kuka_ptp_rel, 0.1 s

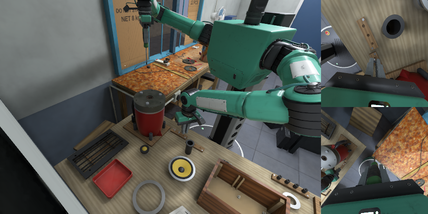R joints 115 57 -88 110 111 -106 -109, 499 -296 401, 0 0 -100, -26 -97 0, 29. L joints 94 33 -118 117 -100 65 -16, 465 120 48, 0 0 -100, 98 -20 0, 8. Torso joints 605. Base. Camera 837 516 602, -39 -69 -61, -88 46 4

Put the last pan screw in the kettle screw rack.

R: GRIP(0.0)
L: PTP_REL {A1 -0.21, A2 -0.10, A3 -0.05, A4 -0.21, A5 -0.15, A6 -0.10, A7 -0.02}
L: GRIP(0.0)
